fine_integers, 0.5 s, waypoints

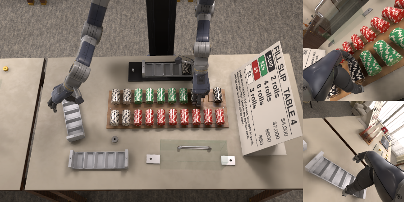R 512 -425 112, 0 0 -100, 29 -96 0, 92, tips 15 -7 125, 24 100 126, 6 100 125, -10 40 66, -21 39 60. L 421 158 31, 0 0 -100, -100 -1 0, 81, tips 15 1 125, 24 -95 126, 7 -95 125, -10 -41 66, -21 -39 59. Base. Camera 1061 -5 1303, -43 -3 -90, -1 100 -3
51193,-42451,11234,31057,4626,45,9211,1475,-684,12457,2372,10027,12558,638,10027,12536,-969,4028,6622,-2122,3905,5955,42071,15839,3083,22321,-22086,-13,8101,1524,100,12452,2413,-9465,12560,669,-9536,12542,-987,-4071,6620,-2136,-3949,5932,0,0,0

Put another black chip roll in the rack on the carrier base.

51172,-42452,11245,31056,4625,45,9215,1487,-698,12486,2368,10046,12553,639,10032,12531,-971,4028,6649,-2120,3889,5980,42066,15831,3087,22316,-22088,-14,6473,1536,-661,12455,2410,-8773,12558,595,-8569,12542,-987,-4073,6633,-2124,-3948,5936,-23,-1,0
